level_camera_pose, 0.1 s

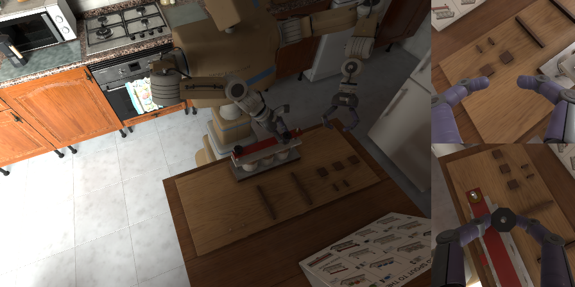R 214 746 543, 64 77 -6, -9 0 -100, 27, tips 0 -22 145, 0 22 146. L 424 781 581, -15 76 -63, -97 0 24, 34, tips 0 26 130, 0 -25 131. Base. Camera 963, -6 82 57, 100 7 0
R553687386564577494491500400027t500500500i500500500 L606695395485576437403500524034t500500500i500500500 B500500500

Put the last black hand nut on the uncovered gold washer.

R561686392564576499499500400012t500523490i500466482 L606695395484576437403500524034i500499500
